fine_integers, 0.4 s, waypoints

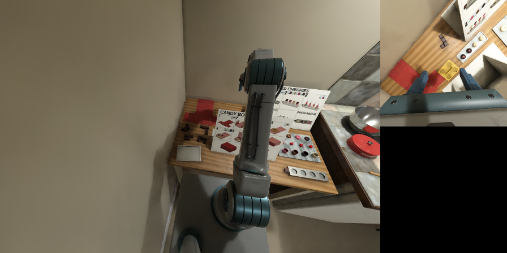R 713 -106 273, 11 -10 -99, -69 -72 0, 72. Base. Head 8 54. Camera -4 160 815, 58 8 -81, 14 -99 0
71309,-10559,27275,28563,-11494,2118,7220,0,0,0,1401,9424

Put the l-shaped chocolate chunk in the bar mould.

74001,-13708,20417,29845,-7626,3236,6219,-1,0,-3,1398,9423
